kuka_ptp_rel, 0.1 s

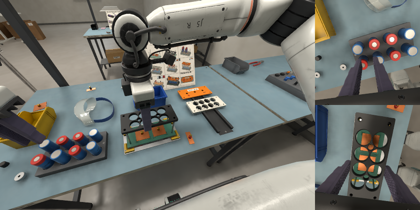R joints 117 21 -100 105 -66 84 -10, 386 -45 125, 0 -1 -100, -100 1 0, 80. L joints 107 63 -87 115 -75 103 -134, 386 285 141, 0 0 -100, -15 -99 0, 27. Torso joints 305. Base. Camera 148 -23 426, 67 -20 -71, -28 -96 0

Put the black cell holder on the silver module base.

R: PTP_REL {A1 -0.93, A2 -0.08, A3 -0.71, A4 0.44, A5 -1.12, A6 -0.97, A7 0.34}
R: GRIP(70.0)
L: PTP_REL {A1 -0.84, A2 -1.44, A3 0.07, A4 -0.35, A5 -0.46, A6 -0.58, A7 -2.92}
L: GRIP(30.7)
